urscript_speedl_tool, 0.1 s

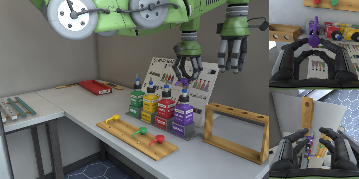R 300 119 663, 0 100 0, -64 0 -77, 29, tips 18 -22 147, 18 22 147, -18 23 147, -18 -22 147. L 205 190 831, 0 100 0, -69 0 72, 27, tips 18 21 147, 18 -22 146, -18 -7 141, -18 5 141. Base. Camera 1220, -1 27 96, 100 3 0

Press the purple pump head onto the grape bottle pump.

speedl(in_tool([-0.003, 0.003, -0.002, 0.00, 0.00, 0.00]), a=5) # right
rq_move(197) # right
set_thumb([0.000, 0.000, 0.000]) # right
set_index([0.000, 0.000, 0.000]) # right
set_middle([0.000, 0.000, 0.000]) # right
set_ring([0.000, 0.000, 0.000]) # right
speedl(in_tool([0.003, -0.003, 0.019, 0.00, 0.00, 0.00]), a=5) # left
rq_move(231) # left
set_thumb([0.000, 0.000, 0.000]) # left
set_index([0.000, 0.000, 0.000]) # left
set_middle([0.000, 0.000, 0.000]) # left
set_ring([0.000, 0.000, 0.000]) # left
set_base([0.000, 0.000, 0.00])
